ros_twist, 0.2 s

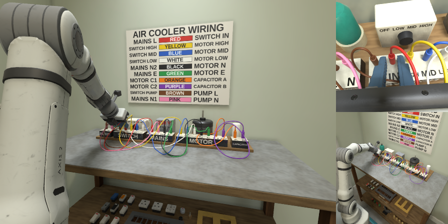R 679 182 72, 76 -5 -65, -6 -100 0, 17. Camera -55 -208 248, 97 22 -14, 22 -97 0

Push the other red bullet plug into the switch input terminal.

twist: {linear: {x: -0.097, y: 0.008, z: 0.103}, angular: {x: 0.00, y: 0.00, z: 0.00}}
gripper: {position: 0.017}
